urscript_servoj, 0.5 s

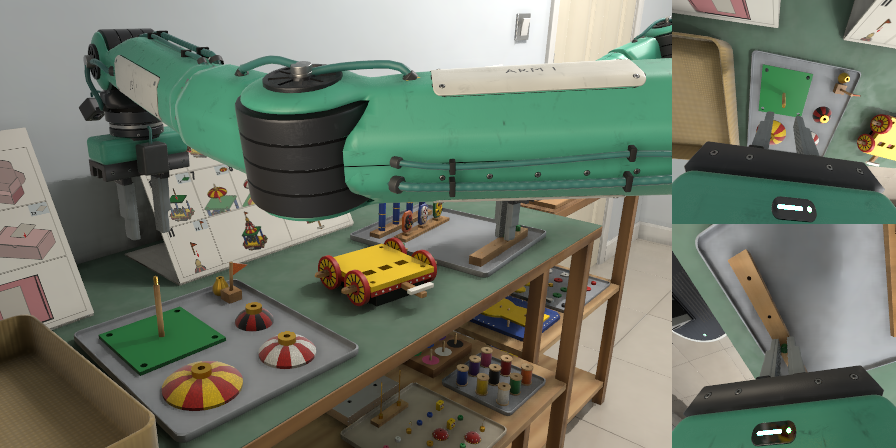R joints 91 52 -110 113 -98 71 -11, 518 -255 33, 0 1 -100, 95 -31 0, 11. L joints 85 34 -76 54 80 -97 8, 769 357 170, 0 0 -100, -19 -98 0, 30. Torso joints 626. Base. Camera 129 815 436, 56 -76 -33, -81 -59 0
servoj([1.5805, 0.9159, -1.9237, 1.9710, -1.7066, 1.2379, -0.1843]) # right
rq_move(230) # right
servoj([1.4842, 0.5966, -1.3265, 0.9493, 1.3947, -1.6881, 0.1419]) # left
rq_move(185) # left
set_torso([0.626])
set_base([0.000, 0.000, 0.0000])

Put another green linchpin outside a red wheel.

servoj([1.6291, 0.9144, -1.8862, 1.9924, -1.6526, 1.2973, -0.1774]) # right
rq_move(255) # right
set_base([0.000, 0.000, -0.0002])
